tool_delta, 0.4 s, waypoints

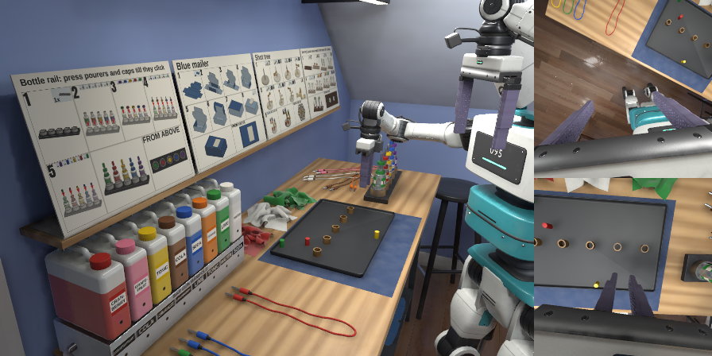R 347 504 1347, -1 100 2, 54 -1 84, 25. L 455 211 855, 0 100 0, -12 0 99, 128. Base. Camera 1548, 0 34 94, 100 0 0

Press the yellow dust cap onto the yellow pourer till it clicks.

R439433543501498492500 L500500499500500500500 B500500500
